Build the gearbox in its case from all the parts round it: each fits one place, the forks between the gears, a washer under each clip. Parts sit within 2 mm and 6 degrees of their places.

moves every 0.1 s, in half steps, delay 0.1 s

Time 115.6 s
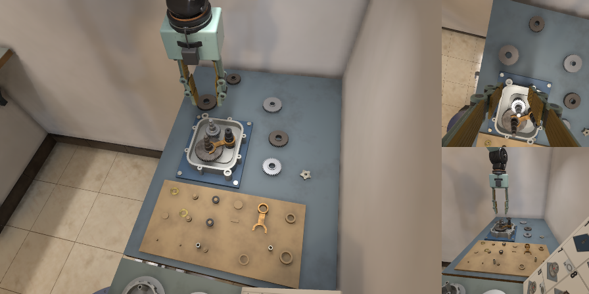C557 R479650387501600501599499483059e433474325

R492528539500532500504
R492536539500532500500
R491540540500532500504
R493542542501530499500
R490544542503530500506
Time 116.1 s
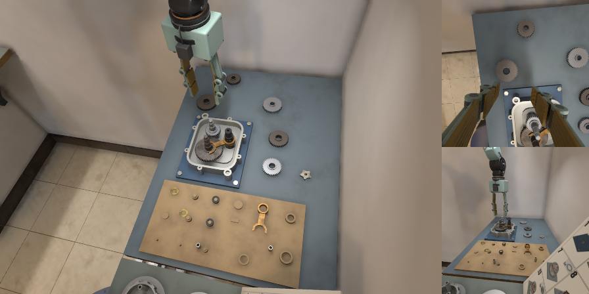C557 R477659399501600498587499451073e434483336

R488544540503532500500
R492544536501530499500
R493538526500524500500
R494534519503516500500
R496528510503508500500
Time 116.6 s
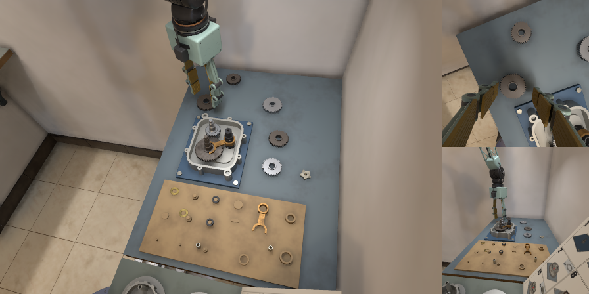C557 R474670408500600497572498430079e434493346

R497522503
R500520500
R500518500
R500514500
R499508499
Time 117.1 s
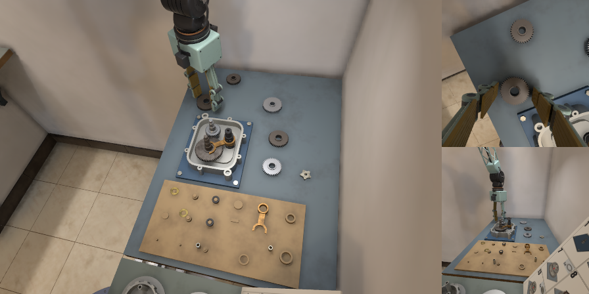C557 R474676409500600498570499429079e436497349

hold
hold
hold
R500500500500500500491
hold
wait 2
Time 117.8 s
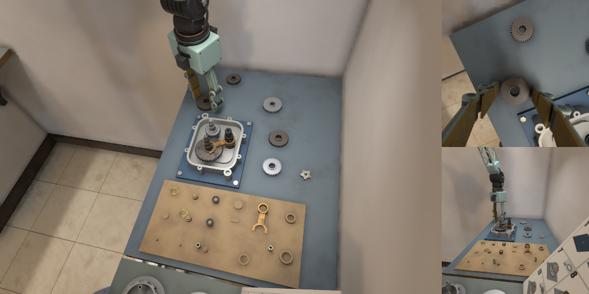C557 R474677409500600498570499429079e436498349

hold
hold
R500500500500500500484
hold
hold
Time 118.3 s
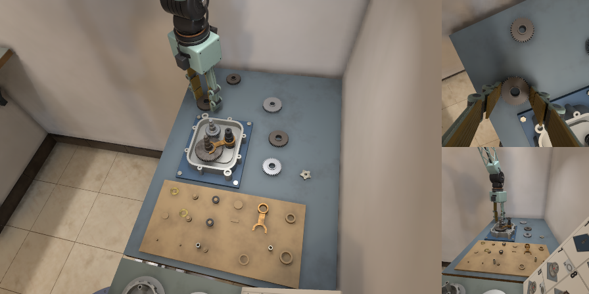C557 R474677409500600498570499429064e436498349

hold
hold
hold
R500492503
R499484501
R500466497
